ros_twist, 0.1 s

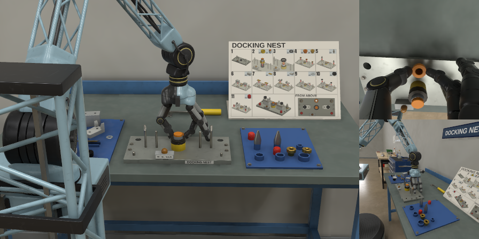R 600 -238 37, 1 0 -100, 10 -100 0, 30, tips 0 -28 175, 30 95 177, 0 26 178, -30 99 175. Base. Camera -911 -462 750, 91 13 -40, 14 -99 -1

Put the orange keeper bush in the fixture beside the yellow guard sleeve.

twist: {linear: {x: -0.002, y: 0.003, z: -0.009}, angular: {x: 0.00, y: 0.00, z: 0.00}}
gripper: {position: 0.015}
thumb: {thumb_x: 0.000, thumb_y: 0.000, thumb_z: 0.000}
index: {index_x: 0.000, index_y: 0.000, index_z: 0.000}
middle: {middle_x: 0.000, middle_y: 0.000, middle_z: 0.000}
ring: {ring_x: 0.000, ring_y: 0.000, ring_z: 0.000}
cmd_vel: {linear: {x: 0.000, y: 0.000}, angular: {z: 0.00}}
